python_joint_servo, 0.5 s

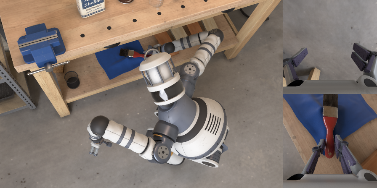R joints 131 107 60 130 38 34 31, 410 -417 49, 55 0 -83, 25 -95 17, 29. L joints 161 3 0 111 -23 -3 20, 448 230 -20, 0 0 -100, 0 100 0, 120. Torso joints 6. Camera 210 491 1664, 7 -37 -93, -92 -39 8
right.servo_j([2.281, 1.865, 1.047, 2.270, 0.661, 0.599, 0.537])
right.gripper.move(0.029)
left.servo_j([2.814, 0.046, 0.001, 1.938, -0.399, -0.049, 0.356])
left.gripper.move(0.120)
torso.move(0.006)

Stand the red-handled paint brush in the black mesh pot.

right.servo_j([2.265, 1.909, 1.138, 2.313, 0.767, 0.642, 0.454])
right.gripper.move(0.019)
